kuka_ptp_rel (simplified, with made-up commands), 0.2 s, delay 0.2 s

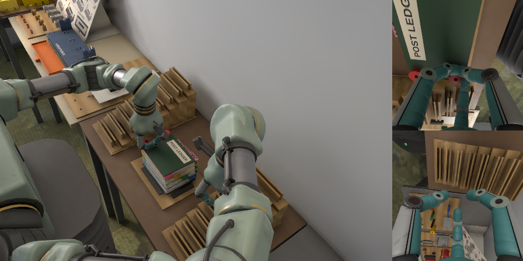R joints 133 50 -121 109 148 -103 106, 437 -282 235, 0 1 -100, 92 -40 0, 35, tips 0 -25 146, 22 13 146, -22 13 147. L joints 73 18 -63 111 147 -155 -172, 428 47 107, 0 -1 -100, -83 -56 1, 4, tips 0 6 143, 5 1 141, -18 7 144. Torso joints 281. Base. Camera 137 -542 870, 43 53 -73, 81 -58 5

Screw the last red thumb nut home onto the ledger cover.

R: PTP_REL {A1 0.07, A2 0.04, A3 -0.01, A4 0.10, A5 0.01, A6 0.00, A7 0.06}
R: GRIP(35.3)
L: PTP_REL {A1 0.03, A2 0.02, A3 -0.02, A4 0.10, A5 0.02, A6 0.04, A7 0.07}
L: GRIP(11.0)
L: SET_thumb({thumb_x 0.0, thumb_y 2.7, thumb_z -0.3})
L: SET_index({index_x 2.6, index_y -2.1, index_z -0.4})
L: SET_middle({middle_x -3.2, middle_y -1.6, middle_z -0.8})
